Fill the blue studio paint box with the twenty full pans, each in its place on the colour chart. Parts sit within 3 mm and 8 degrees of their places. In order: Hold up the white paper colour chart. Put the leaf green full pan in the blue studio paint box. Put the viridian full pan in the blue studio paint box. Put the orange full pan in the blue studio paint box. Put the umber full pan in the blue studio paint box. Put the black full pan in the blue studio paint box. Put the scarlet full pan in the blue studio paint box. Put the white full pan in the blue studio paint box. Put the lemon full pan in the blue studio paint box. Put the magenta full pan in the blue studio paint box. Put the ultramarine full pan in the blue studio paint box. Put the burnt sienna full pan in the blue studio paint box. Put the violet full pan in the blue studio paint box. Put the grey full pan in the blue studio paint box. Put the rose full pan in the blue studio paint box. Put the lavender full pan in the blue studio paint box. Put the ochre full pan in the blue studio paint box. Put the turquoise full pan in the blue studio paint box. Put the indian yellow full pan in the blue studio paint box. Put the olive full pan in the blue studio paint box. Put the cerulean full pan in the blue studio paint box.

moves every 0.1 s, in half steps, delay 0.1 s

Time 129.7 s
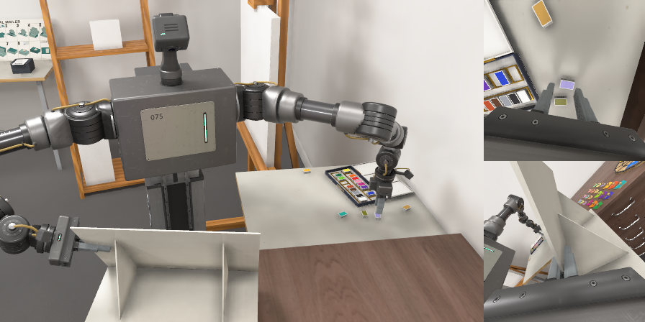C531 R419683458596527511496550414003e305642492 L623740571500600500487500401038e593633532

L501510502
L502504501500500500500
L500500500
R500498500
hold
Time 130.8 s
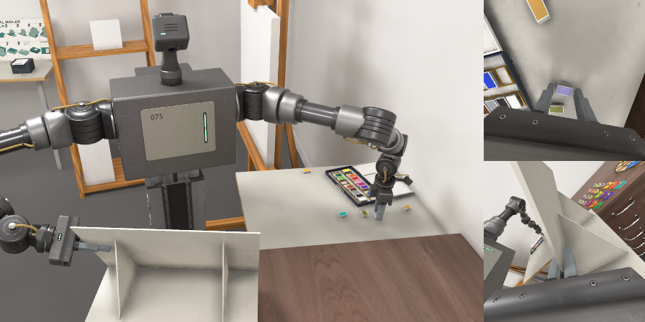C531 R420683459596527511496550414003e305642492 L623746571500600500489500401038e594638533

hold
L500498500500500500487
hold
hold
hold
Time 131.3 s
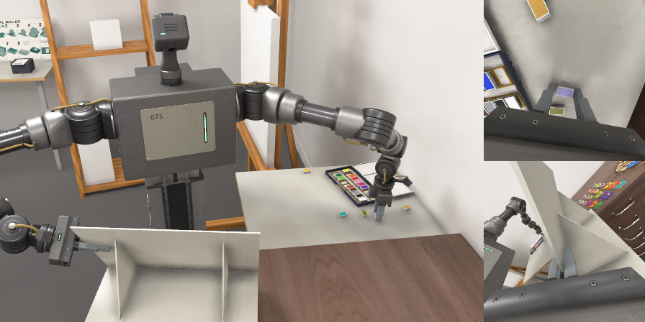C531 R420683459596527511496550414003e305642492 L623747571500600500489500401030e594639533

hold
L500500500500500500495
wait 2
L499482502
L500466506500504500500
L499466525501522502500
L497476547503540503500
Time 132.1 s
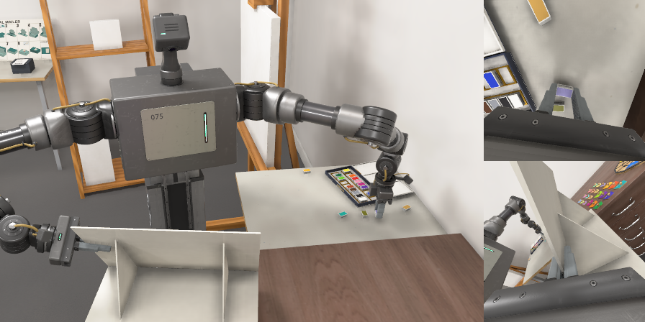C531 R420683458596527511496550414003e305642492 L623742572500600500486500401029e594636533

L498482566505556506500
L501486577507564506500
L501492582509568505500
L499498581508568502500
L499498581508568502500
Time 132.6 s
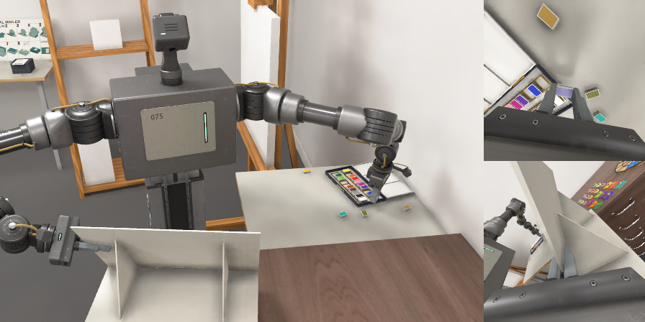C531 R420682459596527511496550413003e305642492 L623739590498600507436504423029e597642539

L499498583510566501500
L499502566508556500500
L500506552506544500500
L500510529502524499500
L499514510
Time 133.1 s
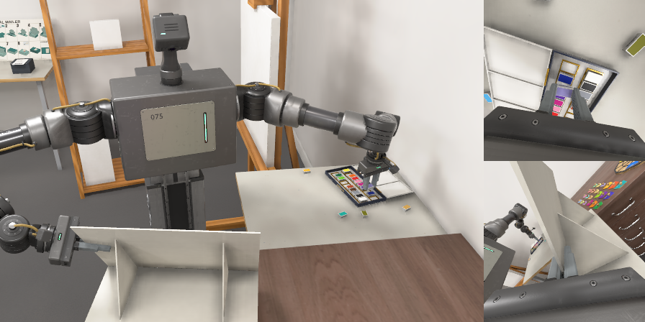C531 R420682459596527511496550413003e305642492 L623739608503599514407508464029e599650546

L499510502500502500500
hold
hold
L501516504
L503530505498502499500
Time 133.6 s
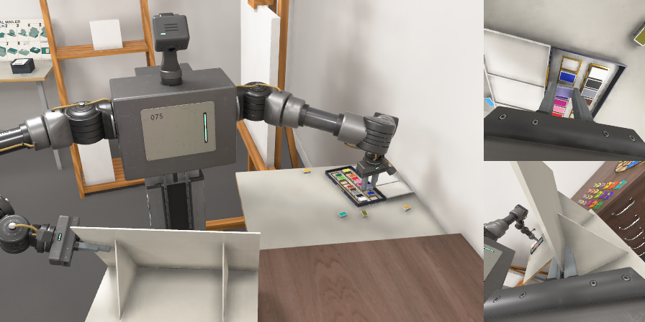C531 R420683459596527511496550414003e305642492 L623741609503599514406508466029e599652547

L498526499
L495512490498500499500
L495510490489500503500
L500512494477500506514
L499512496476500505509
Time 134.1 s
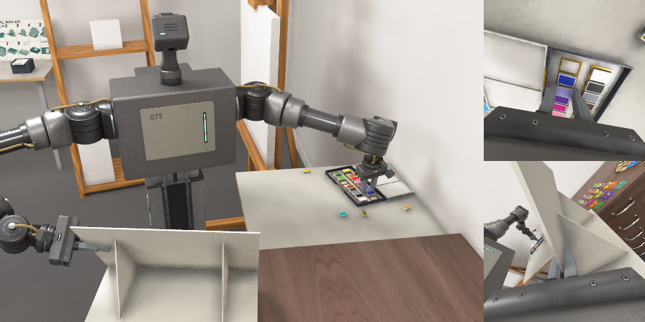C531 R419683458596526511496550414003e305642492 L622745609502600510406506467029e601652553

R501496502 L501510498482500503500
hold
L499500502
hold
hold
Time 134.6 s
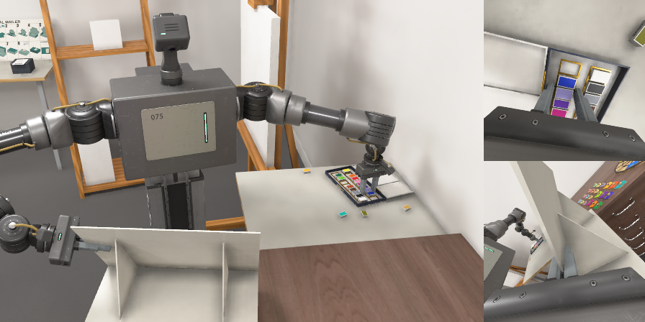C531 R420682459596527511496550413003e305642492 L623747608500600499406500467038e603651558

hold
hold
R502498501
hold
hold
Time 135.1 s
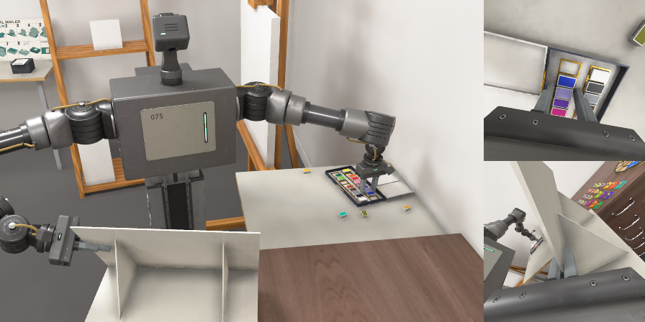C531 R420683459596527511496550413003e305642492 L622746608500600499406500466038e603651558

L499498502513500506500
L501494502524500509487
L502494501521500506500
hold
hold
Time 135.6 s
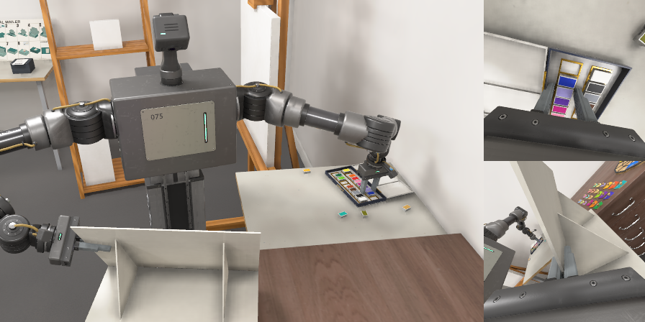C531 R420683458596527511496550414003e305642492 L623745608496599512406500466033e600653551

hold
hold
L500502500500500500495
hold
hold
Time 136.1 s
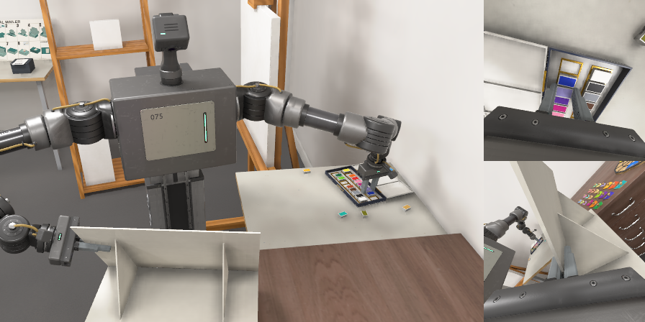C531 R420683458596527511496550414003e305642492 L623745609496599512406500466029e600653550

hold
L500484500
L500468500498500499500
L500468500489500488500
L499480502481500478500
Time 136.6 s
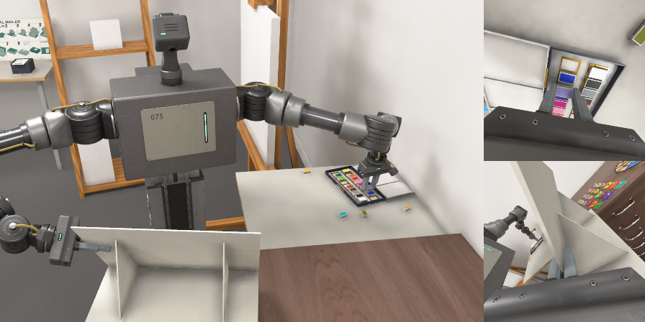C531 R420683458596527511496550414003e305642492 L623741608497599511406501467029e600651550

L499498502485500481500
L499512502
L502512501
hold
hold
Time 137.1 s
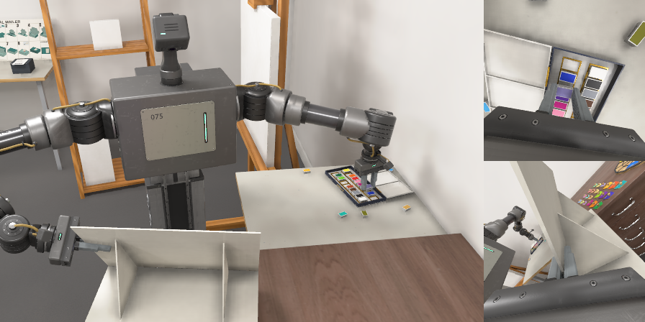C531 R420683458596527511496550414003e305642492 L623742609508600502406508466029e602649554

L498498501
hold
L499502498
L499508496
L502518499
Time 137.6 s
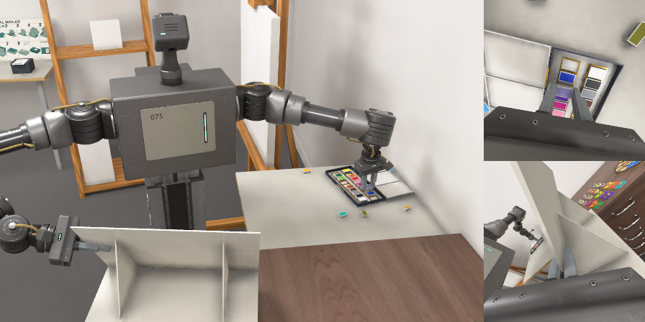C531 R420683459596527511496550414003e305642492 L622742608508600502406508466029e602649553

L503526503
L500520500e501504504
L496508493498500501500
L496506493489500503500
L497508495477502506515
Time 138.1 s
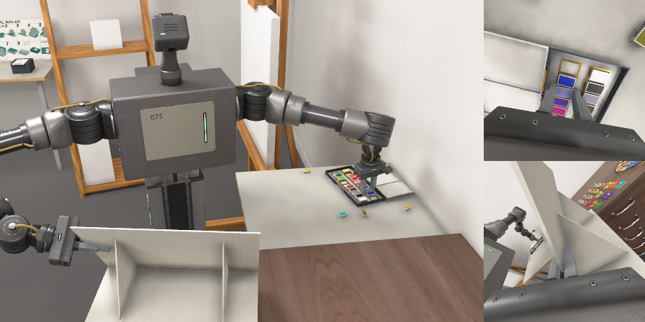C531 R420683458596527511496550414003e305642492 L623745608507600500406507466029e602650556

L498508499477502506509
R499496502 L498508499484500504500e509486546
Le505488524
L498502499
hold
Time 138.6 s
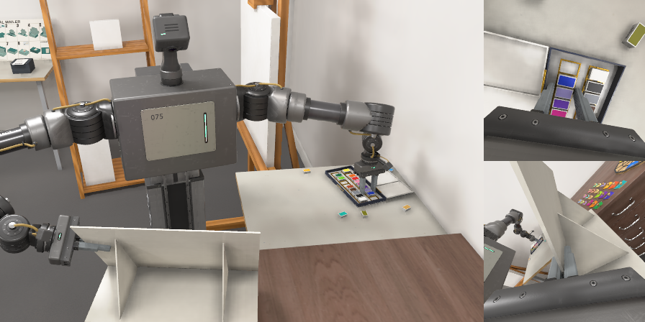C531 R419682459596527511496550414003e305643492 L622746608504599489406500466038e605647566

R500498500
hold
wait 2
L500482500e503482505
L505466497e502466499
L525466480498494499500e501468490
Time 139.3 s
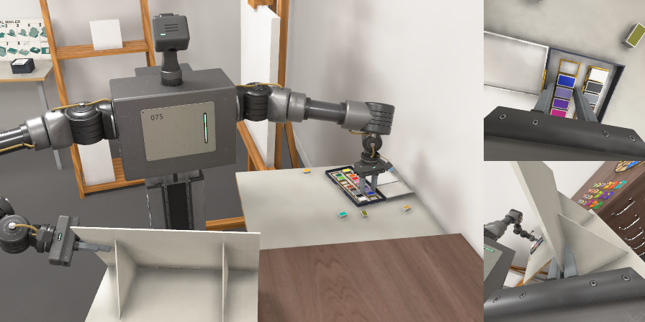C531 R420683459596527511496550414003e305642492 L622745608504599488406500466038e605646566

L549472460498490499500e498478479
L573476442500486500500e496474472
L587484431500484500500
L587494429499484498500
L582500432499484498500
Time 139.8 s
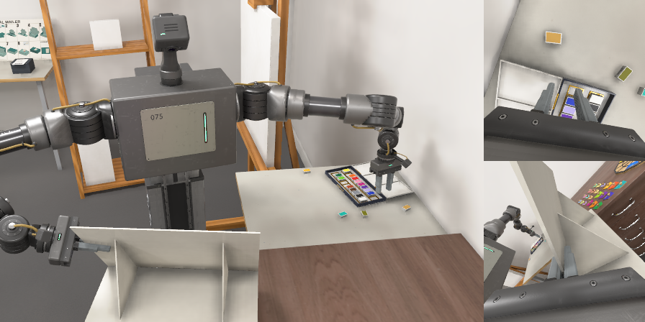C531 R420683458596527511496550414003e305642492 L639738595505599488410499456038e604638561

L571504443501486498500
L558508457501488498500
L531514478e503516505
L510516495498498499500e502520507
L500512500
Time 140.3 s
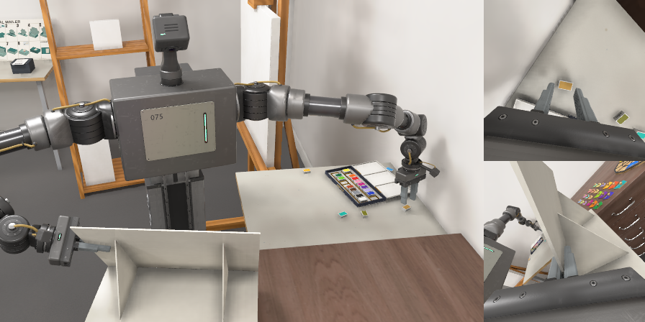C531 R420683458596527511496550414003e305642492 L653740583507599489415500447038e604640562

hold
hold
hold
L496516499
L495532496
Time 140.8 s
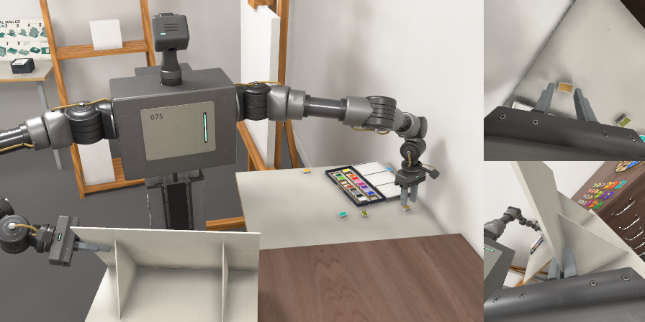C531 R419683458596527511496550414003e305642492 L653742583507599488415500447038e604642562

L495530496
L498518499
hold
hold
hold
